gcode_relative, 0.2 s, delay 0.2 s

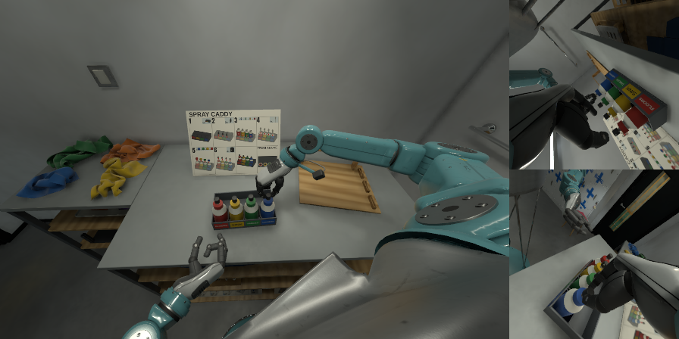R 381 -266 158, 0 0 -100, 36 93 0, 4, tips 15 33 124, 16 60 125, 7 43 70. L 352 -48 142, 91 -40 -9, 40 92 0, 23, tips 15 -20 124, 15 -74 125, 6 -44 74. Base. Head -32 45. Camera 115 -44 616, 60 -38 -70, -54 -84 0

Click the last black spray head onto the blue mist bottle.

T1 G91 G1 X1.3 Y-0.8 Z-2.1 A0.0 B0.0 C0.0 S0.0
T1 M100 (thumb) -0.4 -6.5 1.8
T1 M100 (index) -1.1 6.4 2.2
T2 G91 G1 X0.0 Y0.0 Z0.0 A0.0 B0.0 C0.0 S23.2
